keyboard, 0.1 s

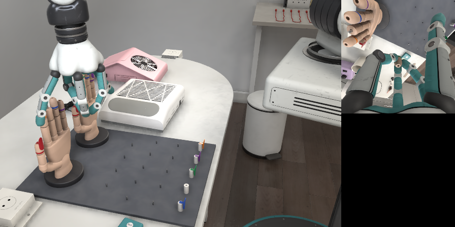R -185 362 656, 4 100 -4, 75 -6 -66, 10, tips 0 -14 145, 95 -31 143, 8 10 146, -8 10 146, -90 -29 145. Camera 598, 0 50 87, 100 1 0

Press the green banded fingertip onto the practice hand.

> a13 r7 w7 i1 q4
